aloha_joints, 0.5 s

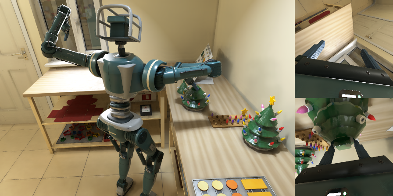R joints 99 56 -112 127 -128 99 -54, 433 -317 164, 38 -52 -76, 81 59 0, 60. L joints 62 140 -24 102 87 -109 -32, 83 632 538, 5 64 -77, -2 77 64, 110. Torso joints 426. Base. Camera -808 -734 835, 71 49 -51, 54 -84 -5
[1.091, 2.448, -0.410, 1.774, 1.527, -1.897, -0.562, 1.00, 1.721, 0.972, -1.959, 2.209, -2.228, 1.728, -0.940, 0.55, 0.426, 0.000, 0.000, 0.000]

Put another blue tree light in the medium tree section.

[1.090, 2.448, -0.408, 1.775, 1.528, -1.897, -0.561, 1.00, 1.797, 1.117, -1.903, 2.230, -2.139, 1.755, -1.019, 0.24, 0.426, 0.000, 0.000, 0.000]
